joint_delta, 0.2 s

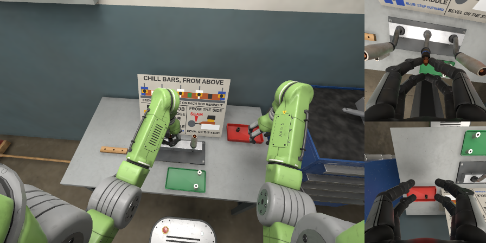R joints 13 -24 93 42 124 143 21, 473 -288 1024, 0 0 -100, -1 100 0, 40, tips 18 -28 147, 18 28 147, -18 28 146, -18 -28 146. L joints -16 -27 88 45 130 134 -118, 458 91 981, 0 0 -100, 11 -99 0, 9, tips 19 13 146, 18 -12 145, -18 -6 143, -18 6 143. Torso joints 797. Base. Head 5 55. Camera 104 5 1633, 57 5 -82, 9 -100 0

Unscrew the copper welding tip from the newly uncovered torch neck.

Rt500500500i500500500m500500500r500500500 L496510481515491513590491t500491496i500513495m500505497r500494498 B500500500 E500500
